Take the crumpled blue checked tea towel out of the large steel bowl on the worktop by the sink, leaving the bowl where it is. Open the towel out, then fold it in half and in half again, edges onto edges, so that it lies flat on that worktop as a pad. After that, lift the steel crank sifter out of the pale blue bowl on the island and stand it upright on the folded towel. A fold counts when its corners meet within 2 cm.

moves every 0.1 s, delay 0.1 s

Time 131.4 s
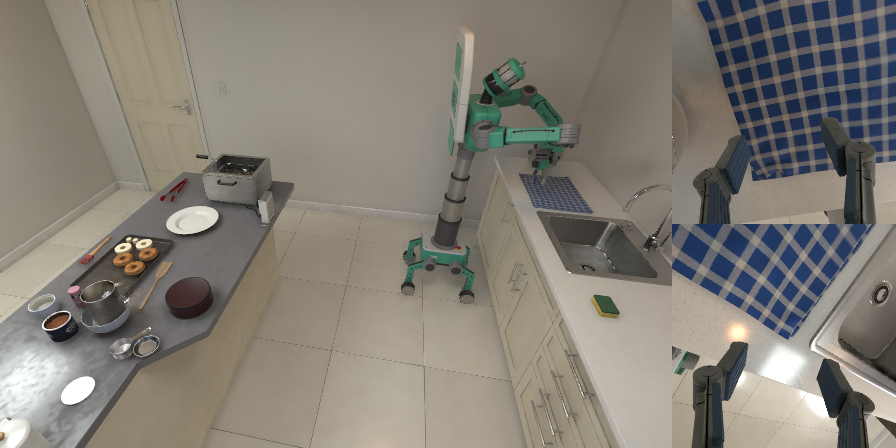C536 R808746708506596472515472405063e782654652 L861743763512599498481500402064e821659836

R504487538511514500500e506505509 L524501453499500496500
R503488539511514500500e507507511 L523502452499500496500
R503488540512513500500e506506510 L523502453499500495500
R503488539511513500500e506505511 L523501454499500495500
R503489535510512500500e506505512 L521501457499500496500
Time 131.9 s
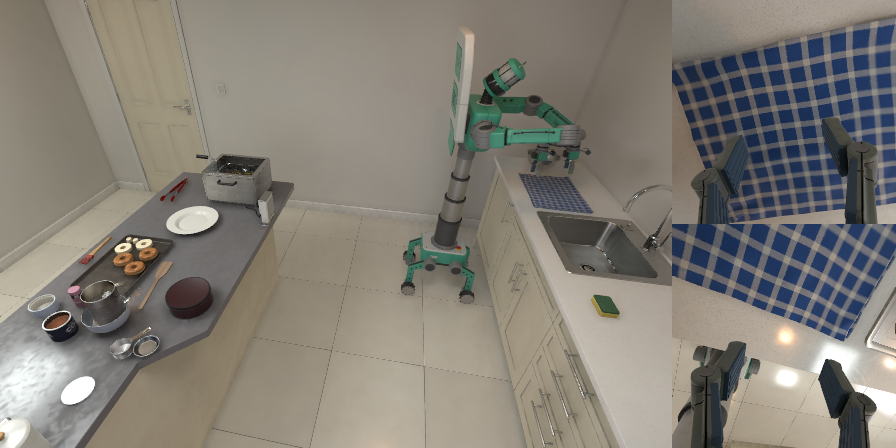C536 R811740728501600491491491401066e786656658 L875745738517598497481500402067e818669808

R502492527508509500500e504504507 L516500468499500497500
R501494518506506500500e503505505 L510500480
R499496510503503500500 L504499491
L499499499500500498500
hold
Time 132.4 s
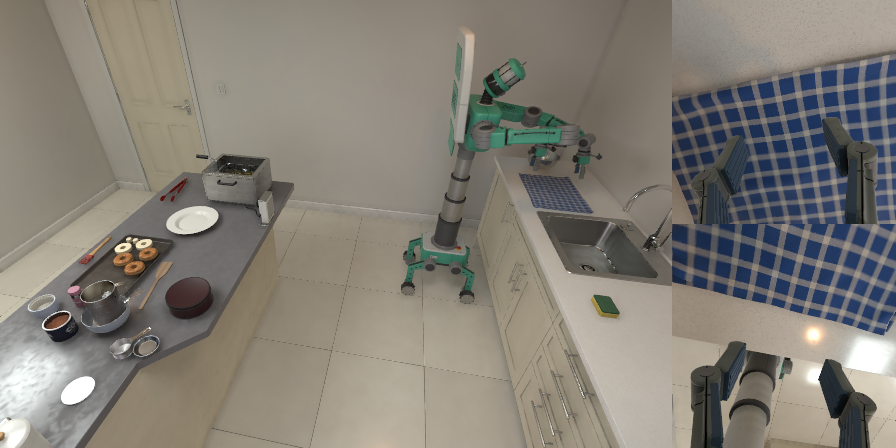C536 R811737736500600500481500402066e787657660 L880746727519598497481500402067e811677791

hold
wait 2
R499499501
R499499503 L497498504
L497498505
hold
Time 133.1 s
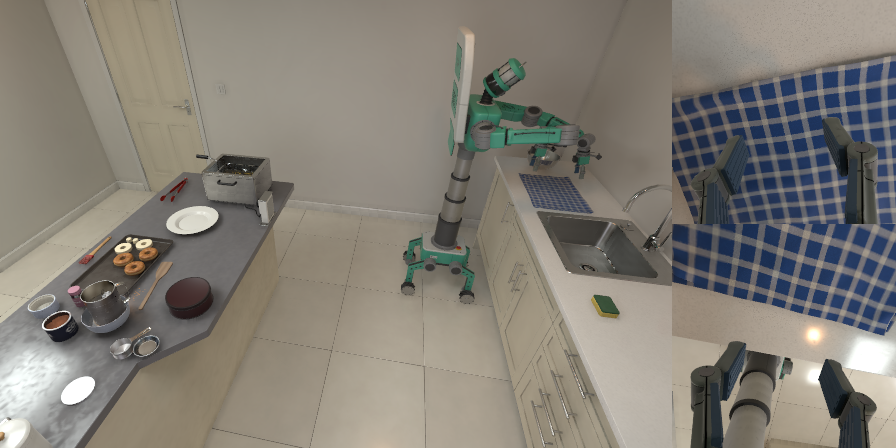C536 R811738737500600500481500402066e787657661 L880746728520598497480501402067e812676792

hold
hold
R499499500 L497499502
R499504501e500508499 L497504502e498510496
R499511501e501516500 L498511502e497518495
